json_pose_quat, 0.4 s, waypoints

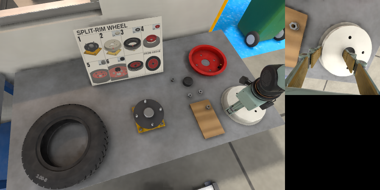R 425 -607 846, -2 -21 -98, -8 -97 21, 81. Base. Camera 450 -39 1575, 35 -23 -91, -52 -85 1
{"arm": {"position": [0.425, -0.607, 0.846], "rotation": [0.105, 0.994, -0.043, -0.007], "gripper": 0.081}, "base": [0.000, 0.000, 0.000]}

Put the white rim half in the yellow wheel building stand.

{"arm": {"position": [0.425, -0.607, 0.849], "gripper": 0.060}}
